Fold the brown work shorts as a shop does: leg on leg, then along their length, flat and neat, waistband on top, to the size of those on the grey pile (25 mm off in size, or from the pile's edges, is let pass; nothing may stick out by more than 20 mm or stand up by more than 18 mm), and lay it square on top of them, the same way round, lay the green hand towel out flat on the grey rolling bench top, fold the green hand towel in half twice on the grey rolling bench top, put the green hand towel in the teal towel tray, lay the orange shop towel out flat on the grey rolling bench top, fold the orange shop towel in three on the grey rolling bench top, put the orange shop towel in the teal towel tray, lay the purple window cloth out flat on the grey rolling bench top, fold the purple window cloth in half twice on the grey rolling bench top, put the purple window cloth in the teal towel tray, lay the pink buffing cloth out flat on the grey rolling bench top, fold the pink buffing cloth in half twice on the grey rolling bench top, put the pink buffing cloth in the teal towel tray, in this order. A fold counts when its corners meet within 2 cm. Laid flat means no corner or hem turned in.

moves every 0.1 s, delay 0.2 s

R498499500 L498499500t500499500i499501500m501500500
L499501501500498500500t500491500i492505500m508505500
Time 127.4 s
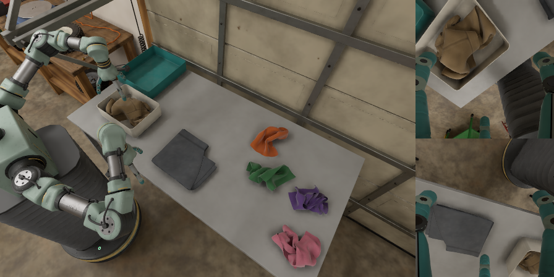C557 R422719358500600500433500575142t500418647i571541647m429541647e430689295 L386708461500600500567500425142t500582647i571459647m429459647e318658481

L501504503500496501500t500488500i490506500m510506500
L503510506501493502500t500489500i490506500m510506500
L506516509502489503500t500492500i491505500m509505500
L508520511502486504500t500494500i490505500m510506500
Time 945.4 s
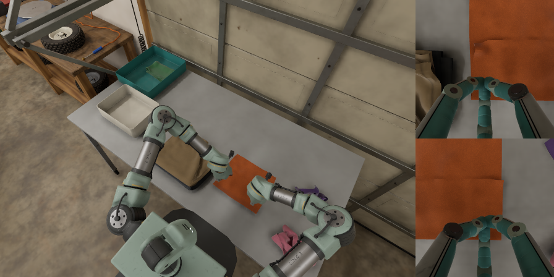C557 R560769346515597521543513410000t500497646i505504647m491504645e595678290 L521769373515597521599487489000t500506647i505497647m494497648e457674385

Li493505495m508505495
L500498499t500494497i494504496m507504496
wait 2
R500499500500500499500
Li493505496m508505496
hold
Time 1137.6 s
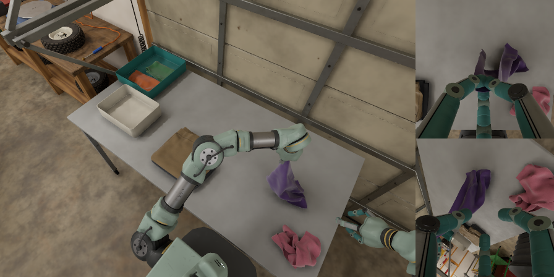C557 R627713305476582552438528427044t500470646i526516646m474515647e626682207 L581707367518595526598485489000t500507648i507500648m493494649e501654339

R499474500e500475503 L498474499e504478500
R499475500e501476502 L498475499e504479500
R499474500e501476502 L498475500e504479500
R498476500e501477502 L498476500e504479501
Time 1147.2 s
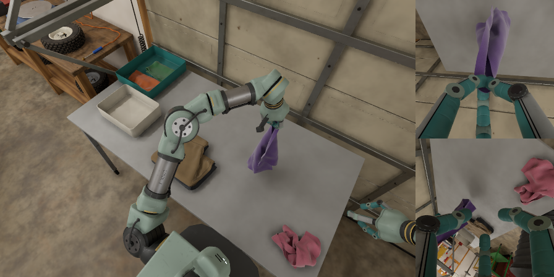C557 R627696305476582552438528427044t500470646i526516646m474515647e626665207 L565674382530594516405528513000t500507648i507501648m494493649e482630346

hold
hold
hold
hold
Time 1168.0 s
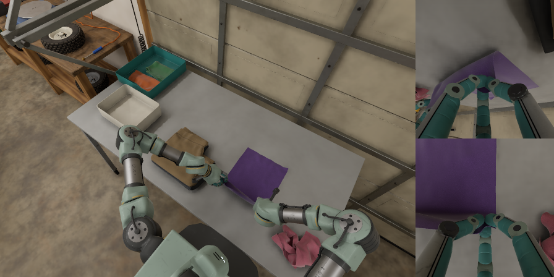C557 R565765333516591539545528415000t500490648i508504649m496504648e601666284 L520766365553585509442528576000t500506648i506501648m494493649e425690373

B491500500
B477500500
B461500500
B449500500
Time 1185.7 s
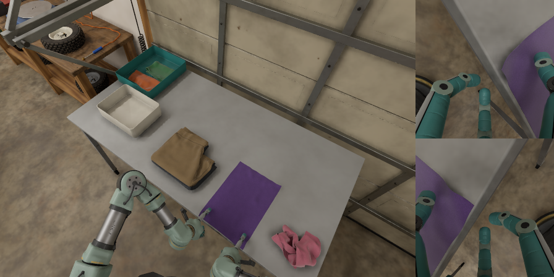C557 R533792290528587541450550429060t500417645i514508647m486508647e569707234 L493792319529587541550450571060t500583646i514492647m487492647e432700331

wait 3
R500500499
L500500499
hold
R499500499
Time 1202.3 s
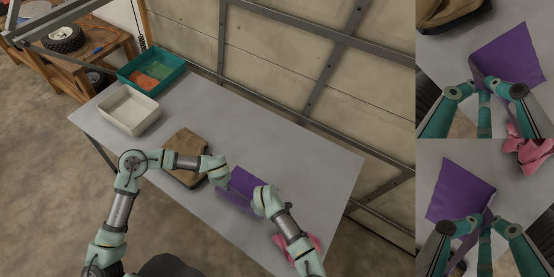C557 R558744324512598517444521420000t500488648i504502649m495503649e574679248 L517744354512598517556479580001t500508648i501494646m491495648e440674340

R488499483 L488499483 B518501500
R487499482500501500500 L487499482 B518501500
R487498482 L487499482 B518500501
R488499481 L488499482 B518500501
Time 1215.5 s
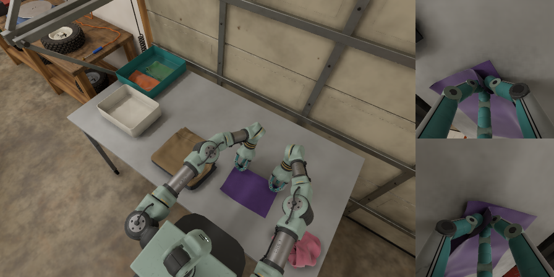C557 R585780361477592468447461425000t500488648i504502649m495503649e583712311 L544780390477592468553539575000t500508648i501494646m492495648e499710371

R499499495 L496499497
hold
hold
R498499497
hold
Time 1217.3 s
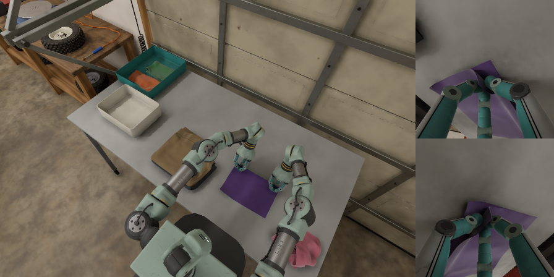C557 R585780361478593469446463424002t500487647i506503647m494503647e585710310 L544779390478593470554537576002t500510647i503494645m491495646e497709372

R502494502504500497500t500493500i511506500m489506500 L501495502504500497500t500508499
R503496503504500496500t500498500 L501497503505500497500t500502500
R504494504505500496500 L503495505505500496500i501500500
R505494505506500496500 L503495505505500496500
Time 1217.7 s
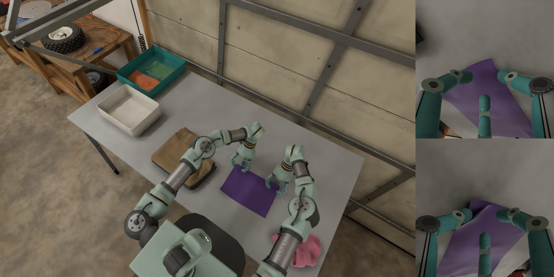C557 R586778362481595474445468423044t500470646i526515646m474515647e586707308 L545778392481595474555532577044t500530646i525485647m474485646e494707374

R505494505506500496500 L503494505506500496500
R503490504507500495500 L502489504507500495500
R501484502508500494500 L501483504509500494500
R500477500509500494500 L500477502509500493500
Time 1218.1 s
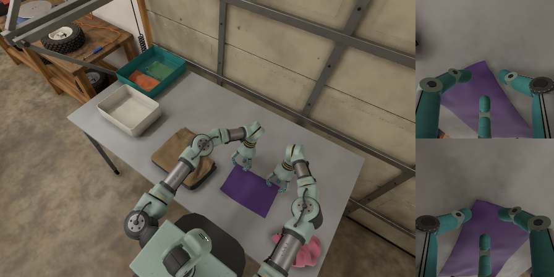C557 R588776365486597480444476421045t500470646i526515646m474515647e589705306 L546777394486597481556524579045t500530647i526485647m474485646e491704375

R499474499508500494500 L499473500508500494500
R499473499507500495500 L500473498506500495500
R499476500505500497500 L500477498504500496500
R500484500 L500486499
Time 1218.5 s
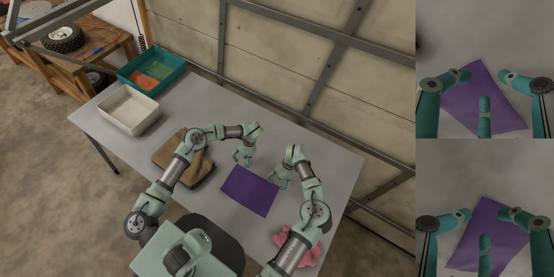C557 R588769366494599491443489419045t500470646i526515646m474515647e593697301 L547769396493599491558511581045t500530647i526485647m474485646e484696378

L499493499501500499500
L499498499
hold
hold
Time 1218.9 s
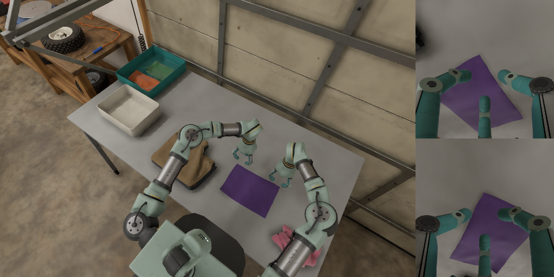C557 R589764366496600494442493419045t500470646i526515646m474515647e594694299 L547764396496600494558507581045t500530647i526485647m474485646e483693378

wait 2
R499498499 L500498499
R499498500
L500499499
L499499499
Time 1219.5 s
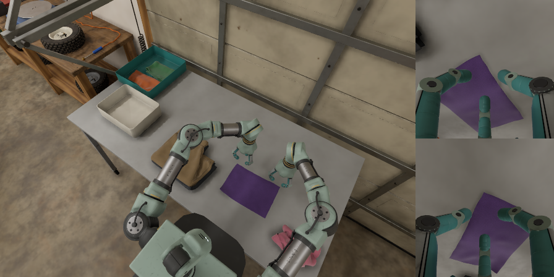C557 R589764366495600494442492419045t500470646i526515646m474515647e593694300 L548764396496600494558507581045t500530647i526485647m474485646e483693378

hold
hold
R497499498501503499500t500491500i508505500m493504500 L495497500
R494499498501507499500t500483500i515509500m485509500 L490495501501500499500
R490500497501512499500t500476500i521512500m479512500 L484492503502499499500
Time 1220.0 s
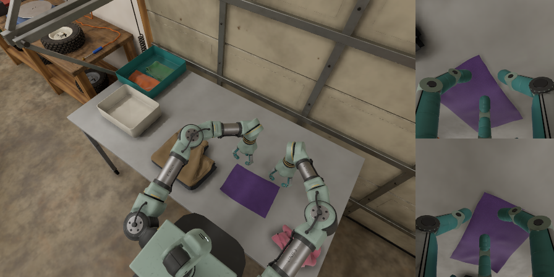C557 R589764367495600494442493419045t500470646i526515646m473515647e593694300 L548764396496600494558507581045t500530647i526485647m474485646e483693378

R486500495501516499500t500474500i523514500m476514500 L479490504502499498500
R482500495501519498500t500476500i523513500m477513500 L475490506503500498500
R480500495501521498500t500484500 L472490507503500498500
R478501496501522498500 L471490506503500498500
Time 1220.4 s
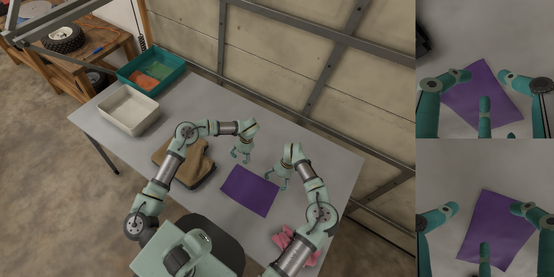C557 R585764366496600496430495429100t500441647i550529647m450529647e595694298 L542762397498600496558504582045t500530647i526485647m474485646e474690381

R479501497501523498500 L472491505503500498500
R480502497501523499500 L474491503503500498500
R481502497501523499500 L476492502
R482504497501523499500 L477491501503500498500
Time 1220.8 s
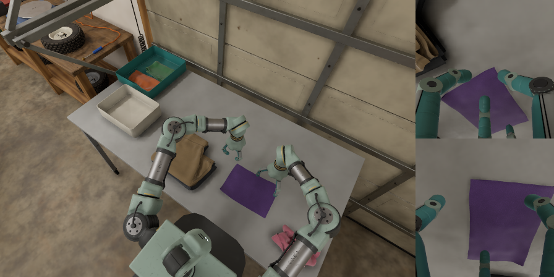C557 R578765365498600498413497451125t500430647i561535647m439535647e595693298 L532759400500600500558499582045t500530647i526485647m474485646e462687383

R483504497501523498500 L478491498503500498500
R482504497501523499500 L478491496503500498500
R481503497501522499500 L479492496503500498500
R481503496500522500500 L480493495503500498500
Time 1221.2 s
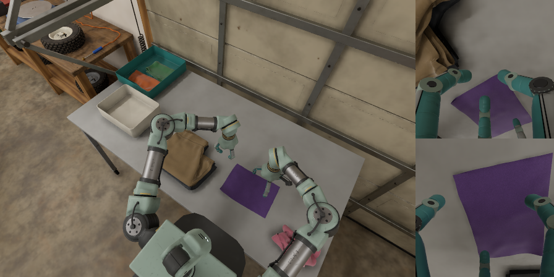C557 R571767364500600500402500478125t500430647i561535647m439535647e594694299 L524756400503600504558495582045t500530647i526485647m474485646e452685384

R480504495500522500500 L480492494503500498500
R481504495500523500500 L480492493503500498500
R481505496500523500500 L480491493503499498500
R483505497500523500500 L482491492503500498500
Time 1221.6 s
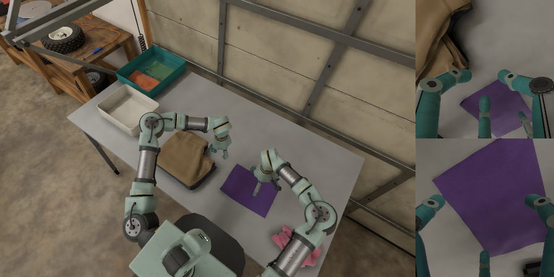C557 R565768363500600500400500502125t500430647i561535647m439535647e593695300 L517754399505600507558491581045t500530647i526485647m474485646e445683384

R483507497500523500500 L483492491503500498500
R486507498500523500500 L485494491503500498500
R489508498500522500500 L485495492503500498500
R494511499500517500500 L486497492503500498500
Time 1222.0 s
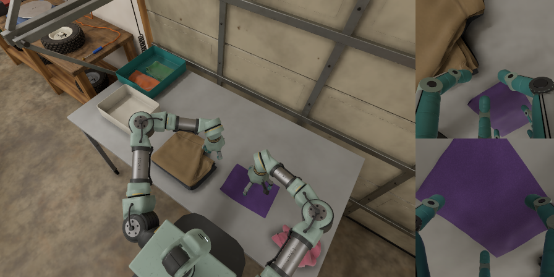C557 R558771362500600500405500531125t500430647i561535647m439535647e592697302 L511751397508599511557486581045t500530647i526485647m474485646e436682383

R497514499500512500500 L486498491
R499515500 L489499491502500499500
R500514499 L492498493502500499500
R500512499 L495498495
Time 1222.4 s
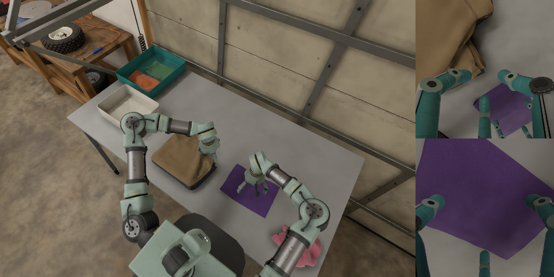C557 R555776363500600499415501553125t500430647i561535647m439535647e591701304 L505751394511598515557481580045t500530647i526485647m474485646e428682382

R500509499 L496499496501500499500
R500505499
L499499498
hold
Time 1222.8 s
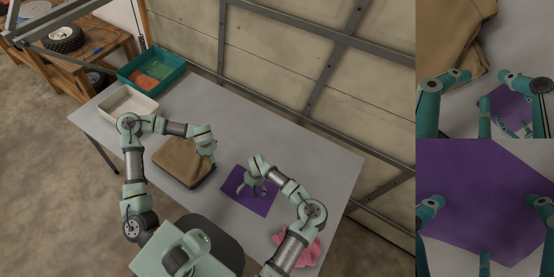C557 R555780363500600499416501554125t500430647i561535647m439535647e590704305 L503751393512598517556479580045t500530647i526485647m474485646e426682382

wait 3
R501498498 L501498499
hold
hold
R501499499
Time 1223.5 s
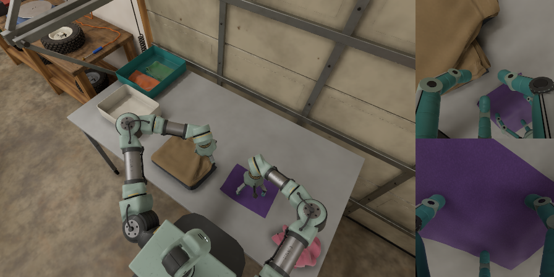C557 R555780363500600499416501554125t500430647i561535647m439535647e591704304 L503751393512598517556479580045t500530647i526485647m474485646e426682382

hold
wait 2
R500500498
hold
R500501498
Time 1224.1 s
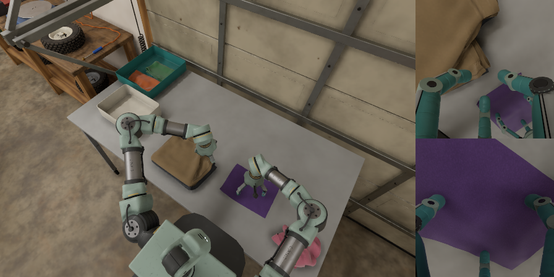C557 R556780363500600499416501554125t500430647i561535647m439535647e591704304 L503751393512598517556479580045t500530647i526485647m474485646e426682382

R500501499
R500501499
R500501499
hold
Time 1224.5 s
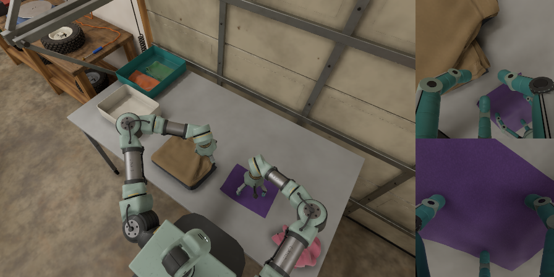C557 R556781363500600499416501554125t500430647i561535647m439535647e591705304 L503751393512598517556479580045t500530647i526485647m474485646e426682382

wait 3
R500499498
R500500498
R500501499
R500502499
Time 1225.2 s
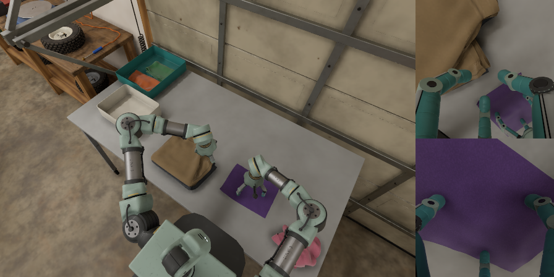C557 R556782363500600499416501554125t500430647i561535647m439535647e591705304 L503751393512598517556479580045t500530647i526485647m474485646e426682382

R500502499
hold
hold
hold
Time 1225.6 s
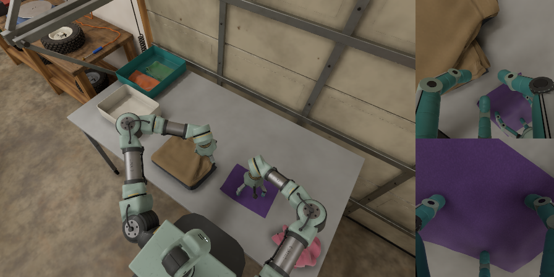C557 R556782363500600500416500554126t500430647i562535647m438535647e591705305 L503750393512598517556479580045t500530647i526485647m474485646e426682382

R500501498500499500500m501500500
R499501497500497500500
R498501496500494500500i499501500
R498501495499490500500
R497501494499487500500m501500500
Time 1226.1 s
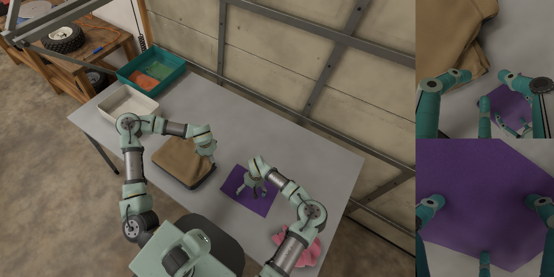C557 R555782363500600500414500551126t500429647i561536647m438535647e591705304 L503751393512598517556479580045t500530647i526485647m474485646e426682382

R497501494499484500500i500499500
R496501493500483500500t500499500
R497501493500483500500m502500500
R496501493500483500500i501498500
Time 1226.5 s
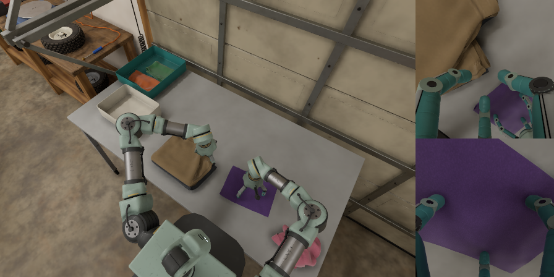C557 R554782361500600500406500535127t500429647i561536646m437535646e591705304 L503750393512598517556479580045t500530647i526485647m474485646e426682382

R496501493499483500500m502500500
R496500493499482500500
R496501492500482500500t500501500m502501501
R496501492500482500500
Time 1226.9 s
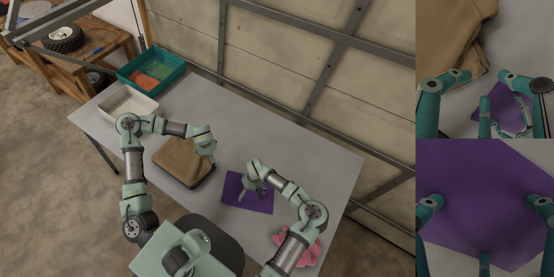C557 R553782359500600500401500515127t500428647i562535646m438535646e592704304 L503750393512598517556479580045t500530647i526485647m474485646e426682382

R495501492500483500500
R495501492499483500500i500500501
R495501491499483500500
R495501491499483500500m503500501
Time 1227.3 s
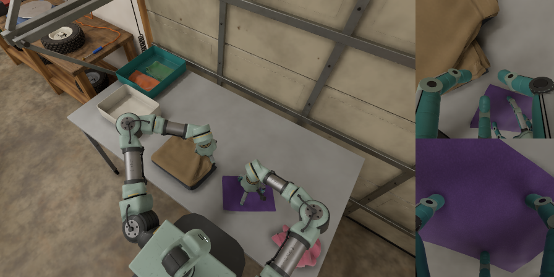C557 R551782357500600500400500494127t500429647i562535646m438536646e592703303 L503750393512598517556479580045t500530647i526485647m474485646e426682382

R495501491500483500500i499500500
R495501491500482500500
R495501491500482500500
R495501491499482500500m502499500
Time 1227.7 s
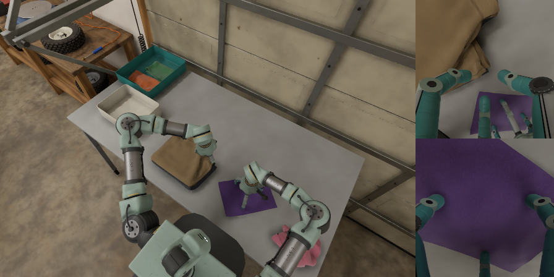C557 R550782355499600500404500473126t500429647i561536647m439536647e592702302 L503750393512598517556479580045t500530647i526485647m474485646e426682382

R495501491499483499500
R495501490500483499500t500501500
R494501490500483499500
R494501489500483500500
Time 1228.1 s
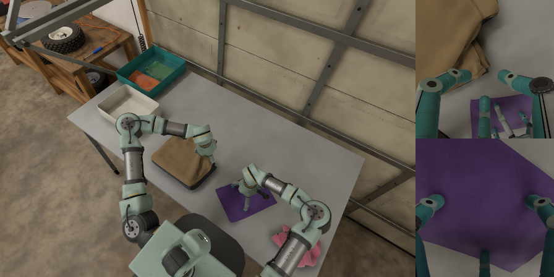C557 R548782352500600500411500454125t500429647i561536647m439535646e592701302 L503751393512598517556479580045t500530647i526485647m474485646e426682382

R494501490499482500500i501499500
R494501489499482500500m501501501
R494501489500483500500t500499500
R494501489500484500500
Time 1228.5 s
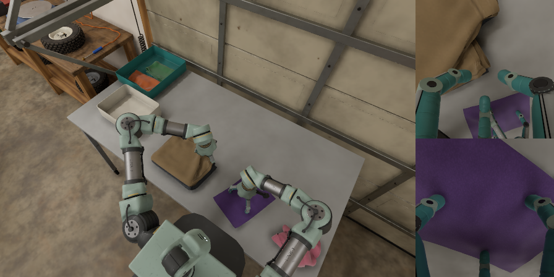C557 R546782349500600500423499436125t500430647i561535647m439535646e592700302 L503750393512598517556479580045t500530647i526485647m474485646e426682382

R495501490500485499500
R495501492500486499500
R496501493500489499500m502501500
R497501494499493500500
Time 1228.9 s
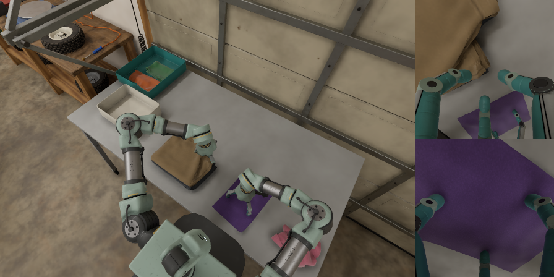C557 R544782347500600500437500423126t500429647i562535647m438535647e592699302 L503750393512598517556479580045t500530647i526485647m474485646e426682382

Ri500500499
hold
R500500498500499499500t500501500
Ri500501500
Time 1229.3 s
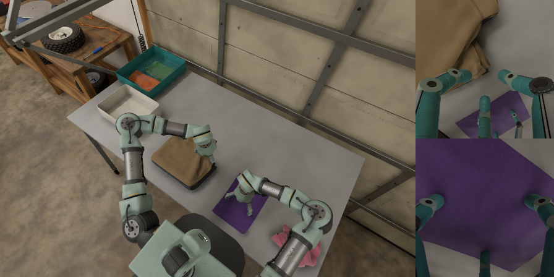C557 R543782346499600499441499419126t500428646i561535646m439536647e592698302 L503751393512598517556479580045t500530647i526485647m474485646e426682382

Rm502500500
R499501496t500501500
R497501493
R494500489
R490500484
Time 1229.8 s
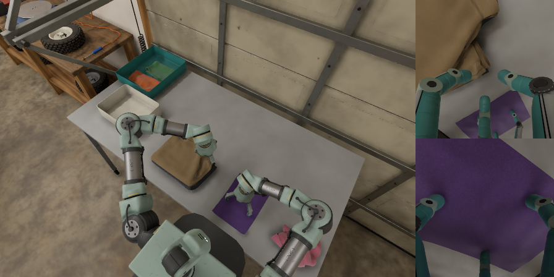C557 R543782345500600500442500419126t500429646i562536646m439536646e592698302 L503751393512598517556479580045t500530647i526485647m474485646e426682382

R487500481
R485501478
R484501476500499499500m501500501
R484500475
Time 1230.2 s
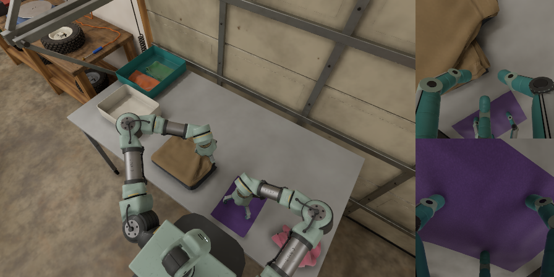C557 R540782340500600500442500419125t500429646i561536646m439535646e592698302 L503750393512598517556479580045t500530647i526485647m474485646e426682382

R484500476
R485501478
R487501481t500499500
R490501484
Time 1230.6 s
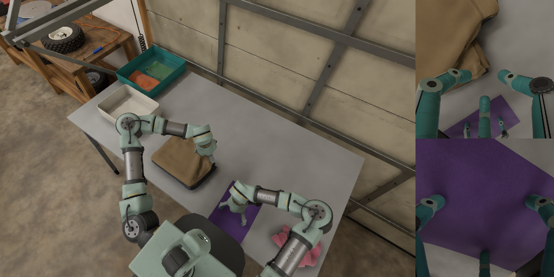C557 R534782332500600500442500418126t500430646i561536646m439535647e592698302 L503750393512598517556479580045t500530647i526485647m474485646e426682382

R494501489m501501500
R497501493
hold
hold
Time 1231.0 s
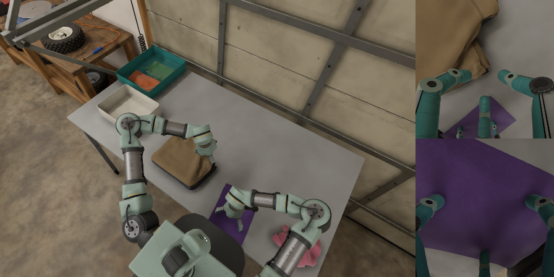C557 R531782328500600500442500419126t500429646i561536646m438535647e591698303 L503750393512598517556479580045t500530647i526485647m474485646e426682382

Ri500500501m502501501
Rt500501500
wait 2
Rm503501500
hold
R500502498500500499500
R499502497500502499500
R499501496500504500500i499499500m502500501
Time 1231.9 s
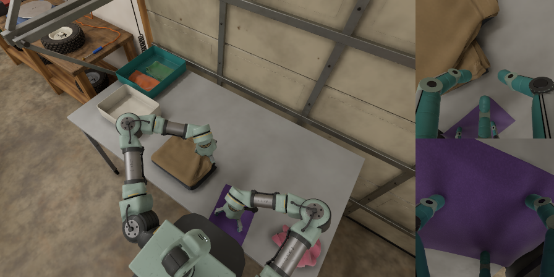C557 R531782328500600500442500419126t500429646i562536647m439536646e591698303 L503751393512598517556479580045t500530647i526485647m474485646e426682382

R498501495500506500500
R498502495501507500500i499500500
R497502495501508499500t500500501
R497502495500508499500
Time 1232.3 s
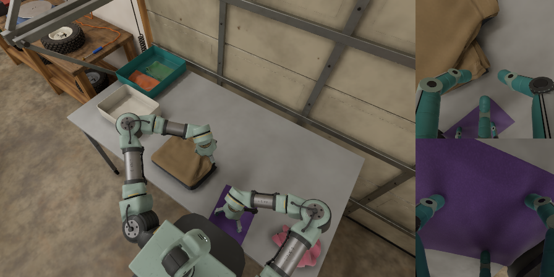C557 R530782327499600500437500422125t500429646i562535647m440536647e591699303 L503750393512598517556479580045t500530647i526485647m474485646e426682382

R497501495500507499500m500499500
R498501496500505500500i498500500
Rm499498500
Rt500500499i498501500
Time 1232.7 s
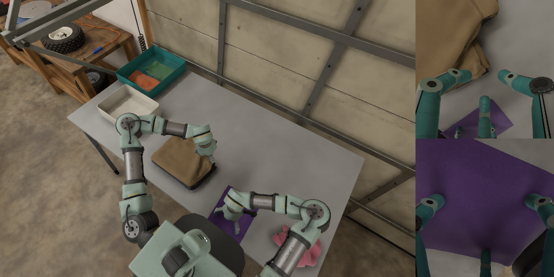C557 R529782326500600500431500428126t500429647i562535647m440536647e591700303 L503750393512598517556479580045t500530647i526485647m474485646e426682382

hold
Rm499499500
R500501498t500501500m499499500
Rm499499500
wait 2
R500497499i500500501
R500494499
R500490499
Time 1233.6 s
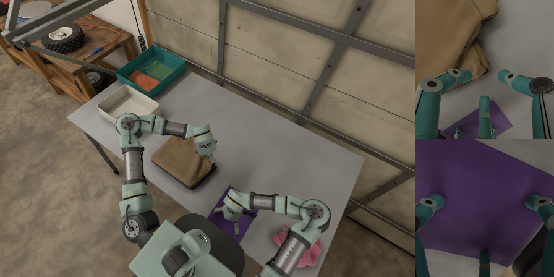C557 R529782325499600500430500429126t500429646i561536646m439535647e591700303 L503750393512598517556479580045t500530647i526485647m474485646e426682382

R502485499501499499500m500501500
R511478500502496498500i500499499
R521474500503493497500
R529476500503492497500
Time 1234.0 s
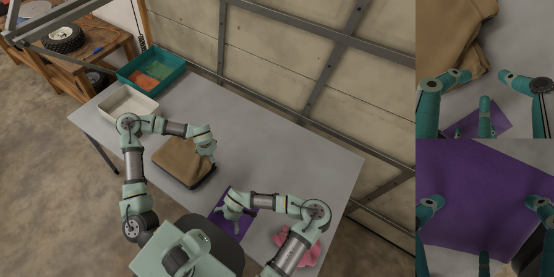C557 R529779326500600501431501428126t500429646i561536647m438535647e592696302 L503751393512598517556479580045t500530647i526485647m474485646e426682382

R531481500503493497500
R528487500502495498500
R522491500502497498500
R513494500501498499500
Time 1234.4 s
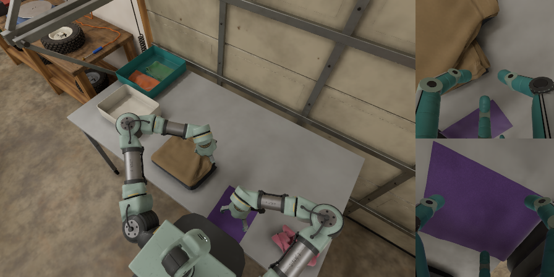C557 R540771326503600505437506422125t500429646i561535646m438535647e597689293 L503750393512598517556479580045t500530647i526485647m474485646e426682382

hold
R501498499
hold
hold
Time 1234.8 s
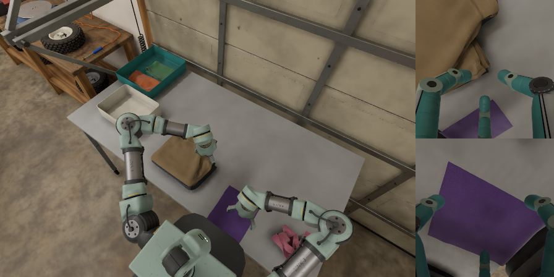C557 R544769327504600506440507421125t500429646i561535646m438535647e599688291 L503751393512598517556479580045t500530647i526485647m474485646e426682382

hold
B499500500
B493500500
B482500500
B469500500
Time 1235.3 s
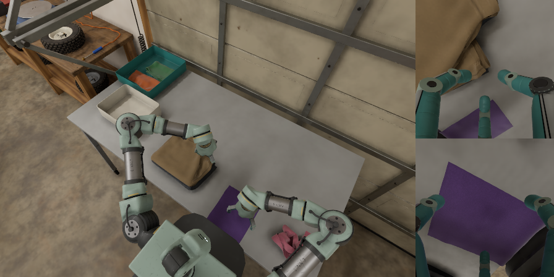C557 R544769327504600506439507421125t500429646i561535646m438535647e599688291 L503751393512598517556479580045t500530647i526485647m474485646e426682382

B456500500
B446500500
B438500500
B434500501
